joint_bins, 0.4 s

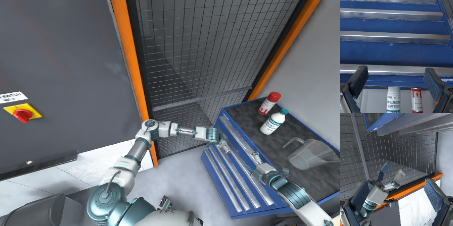R joints 70 71 -76 127 57 -33 -62, 509 -182 229, 65 57 -51, -39 -33 -86, 96. L joints 80 19 -85 91 57 -56 35, 589 -72 157, 47 -44 -77, 68 73 0, 96. Torso joints 368. Base. Head 29 47. Camera 78 36 872, 59 34 -73, 49 -87 0

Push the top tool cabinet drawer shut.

done
